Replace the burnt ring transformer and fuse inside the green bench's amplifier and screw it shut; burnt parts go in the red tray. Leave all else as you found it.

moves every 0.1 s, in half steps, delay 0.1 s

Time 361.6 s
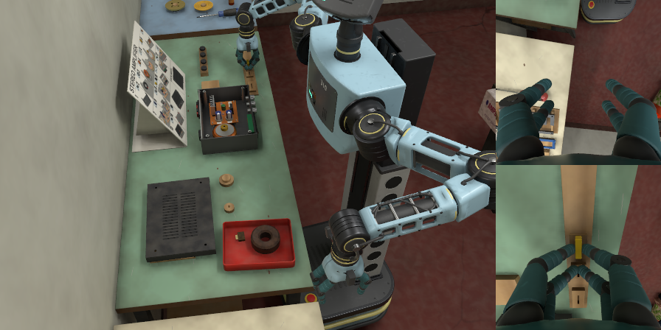C547 R495794665500600500599500512006t519489631i519511631m481506631r481493631e559702643 L549758392501600501597499524076t519546631i519454631m481454631r481546632e621691413

Rt500529481i500459467m500462467r500538468
Rt500527482
Ri500459467
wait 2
Rt500525486m500495495r500504496
Rm500508500r500491500
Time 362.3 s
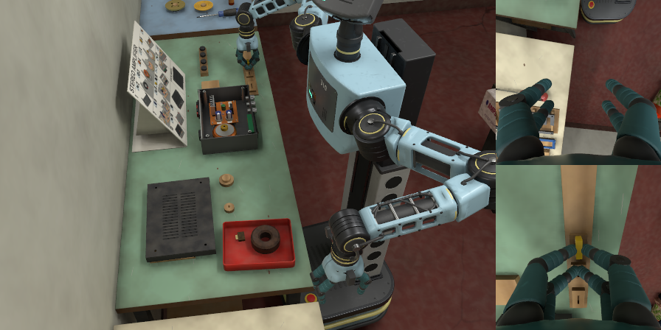C547 R495794665500600500599500512002t519492630i519510631m481504630r481495630e559702643 L549758392501600501597499524076t519546631i519454631m481454631r481546632e621691413

Rm500508500r500491500
Rt500526485m500510501r500489501
Rm500511502r500488502
Rm500512501r500487501
Rm500512501
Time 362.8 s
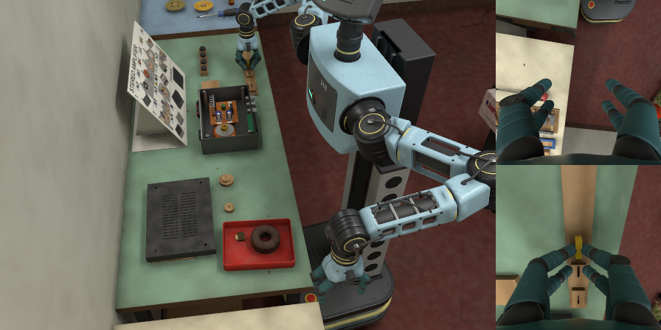C547 R495794665500600500599500512002t519491630i519510631m481516631r481481631e559702643 L549758392501600501597499524076t519546631i519454631m481454631r481546632e621691413

hold
hold
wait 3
R500498500
R500496500
hold
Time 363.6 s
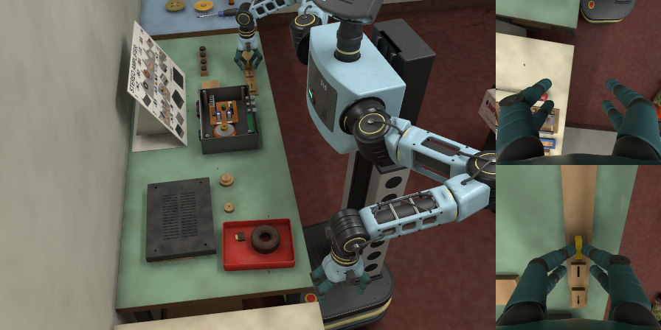C547 R495794665500600500599500512002t519491630i519510631m481526631r481473631e559702643 L549758392501600501597499524076t519546631i519454631m481454631r481546632e621691413

R500494498
R500492498
R500488500e508506498
R500480500
R502454500
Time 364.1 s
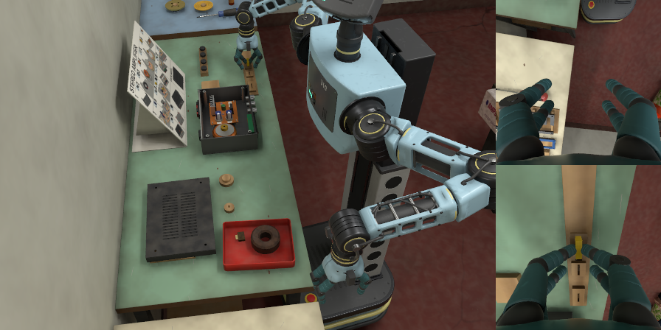C547 R495793665500600500599500512002t519491630i519510631m481526631r481473631e559702643 L549758392501600501597499524076t519546631i519454631m481454631r481546632e621691413

R501426496500496500500
R502402487500482500500
R502394479500462500500
R505416473500426500500
R506446470500390500500e523496491
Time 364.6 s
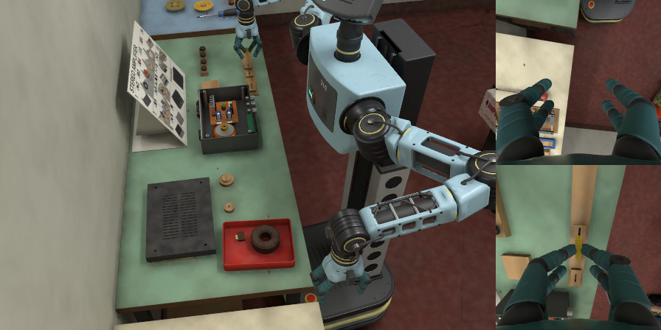C547 R495779664500600500598500520002t519491630i519510631m481526631r481473631e565699641 L549758392501600500597499524076t519546631i519454631m481454631r481546632e621692413

R506474468500364498500e521500492
R506488468500352498500e513506495
R501496467500348498500
R496498468498346500500
R492502469498346500500
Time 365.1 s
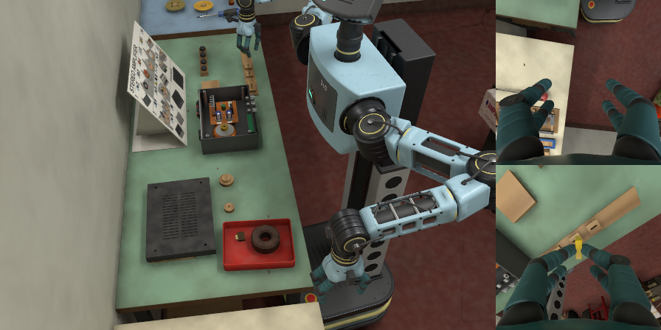C547 R496772656500600501540499592002t519491630i519510631m481526631r481473631e569699639 L549758392501600500597499524076t519546631i519454631m481454631r481546632e621692413

R485500468498346500500e493506504
R480500469500348500500e487506505
R473500467500348500500e481508508
R468500464500348500500e473504510
R465500460500346500500e469506510
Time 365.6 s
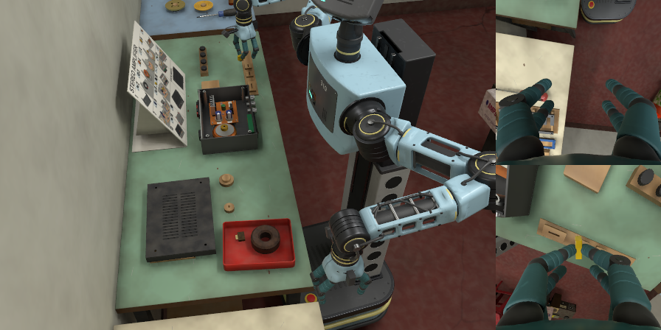C547 R492772649500600500440500580002t519491630i519510631m481526631r481473631e567699640 L550758392501600500597499524076t519546631i519454631m481454631r481546632e621692414

R465500456500346500500e466504511
R463498450500348500500e466508511
R463498446500348500500e466506511
R463500440500348500500e461504510
R464500436500346500500e461506510
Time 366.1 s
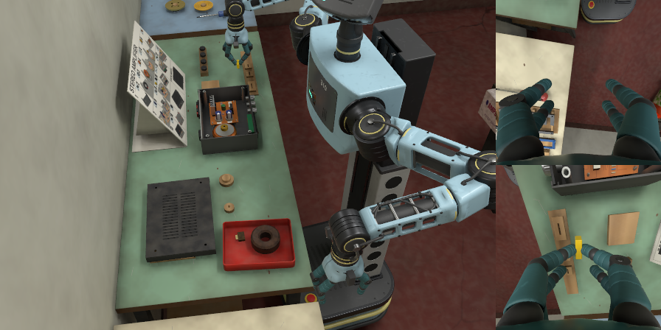C547 R487772641500600500400500499002t519491630i519510631m481526631r481473631e561700642 L549758392501600501597499524076t519546631i519454631m481454631r481546632e621692413

R468498431500346500500e459504508
R471498426500348500500e461506508
R475500426500348500500e456506507
R478500423498348500500e460506506
R482500420498346500500e456506505
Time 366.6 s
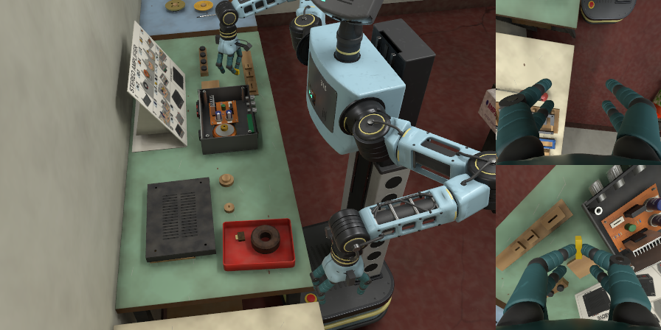C547 R480772626500600500461500408002t519491630i519510631m481526631r481473631e553701644 L549758392501600501597499524076t519546631i519454631m481454631r481546632e621692414

R486500421500346500500e456506503
R490500422500346500500e458506502
R497502425500348500500e462506502
R501502426498348500500e465506501
R507504433498348500500e471504500
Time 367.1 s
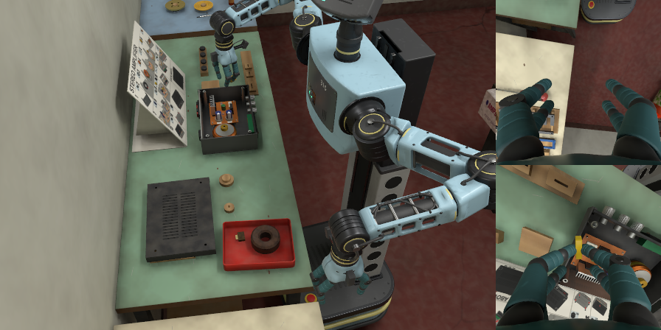C547 R478772613500600500552500414002t519491630i519510631m481526631r481473631e545702644 L549758392501600501597499524076t519546631i519454631m481454631r481546632e621691413

R509508443498350500500e473502499
R508524451500366500500e471504500
R506538458500388500500
R504554471500426500500
R503560483
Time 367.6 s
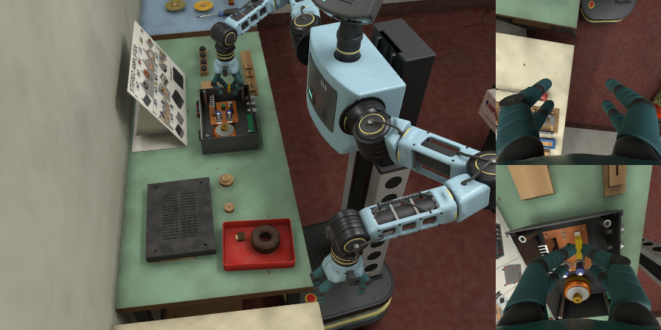C547 R479776601500600500600500500002t519491630i519510631m481526631r481473631e539703644 L549758392501600501597499524076t519546631i519454631m481454631r481546632e621691413

R503554493
R504544499
R502526502
hold
hold
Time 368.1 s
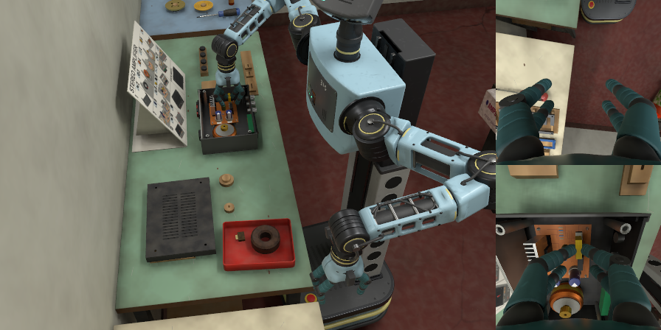C547 R479785600500600500599500511002t519491630i519510631m481526631r481473631e534704644 L549758392501600501597499524076t519546631i519454631m481454631r481546632e621691413

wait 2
R502502500
R502506502
R502510502
R502514502
R502514500
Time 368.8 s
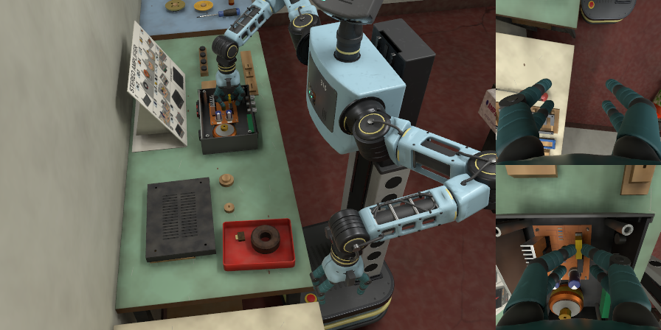C547 R479787600500600500599500511002t519491630i519510631m481526631r481473631e534704644 L549758392501600501597499524076t519546631i519454631m481454631r481546632e621691413

R502514500
R502514500
R500514500
R500514500
R500516500
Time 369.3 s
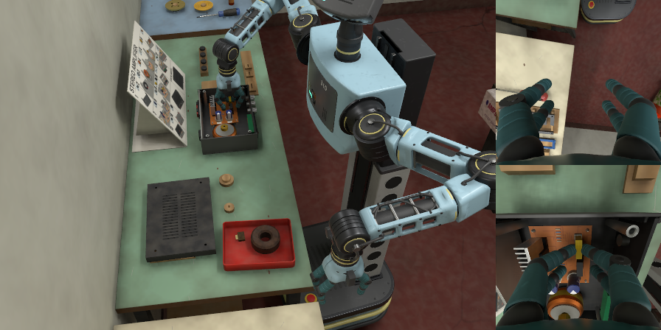C547 R479789600500600500599500511002t519492630i519510631m481526631r481473631e533704644 L550758391501600501597499524076t519546631i519454631m481454631r481546632e621691413

R500516502
R500514502
hold
R500500502
hold
hold
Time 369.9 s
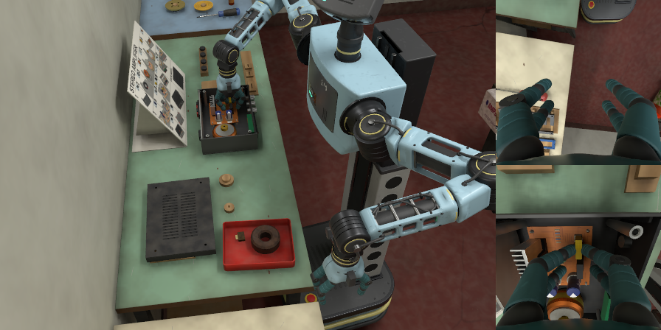C547 R479790600500600501599500511002t519491630i519509631m481526631r481473631e532704644 L550758391501600501597499524076t519546631i519454631m481454631r481546632e621691413

hold
R500502500
hold
Rt500520490i500467478m500501500 L493500504500508500500
Rt500507497i500487494 L455506519500544500500
Rt500499500i500501500r500499500 L411514536500584500500
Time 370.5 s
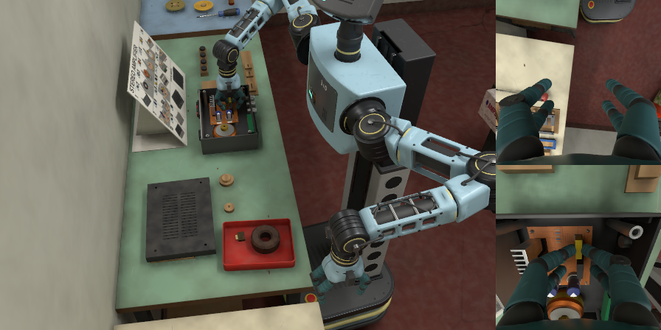C547 R479790600500600500599500511002t518491630i519510631m481526631r481473631e532704644 L549758392501600501597499522076t519546631i519454631m481454631r481546632e621691413

Rt500497500i500503500m500503500r500496500 L373520550500618500500
R500496500t500496500i500505500m500505500r500494500 L357524558500634500500
R497452496t500486500i500514500 L354524562500640500500
R491406486i500514500m500501500r500499500 L352522567500640502500
R474398450500498500500t500491500i500509500m500496500r500504500 L355522568500642502500
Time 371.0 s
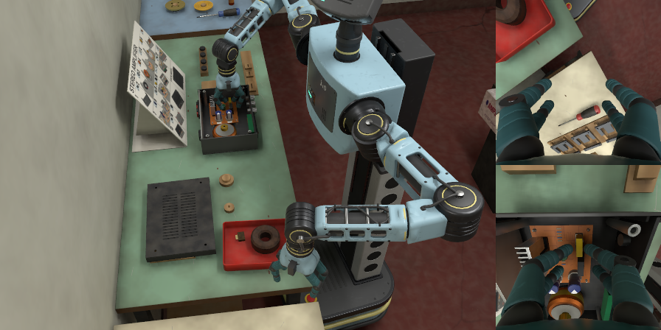C547 R478787599500600500599500511021t518482631i519519631m481530631r481468631e533704644 L524762401502600500583498445076t519546631i519454631m481454631r481546632e602699399

R455420409i500503500m500494500r500508500 L355522568500642502500
R438454374 L352524567500642502500e339564490
R426474356 L348524566500642502500e336560509
R422486347r500502500 L346524566500642502500e338548525
R424492346 L348524568498642502500e341540541
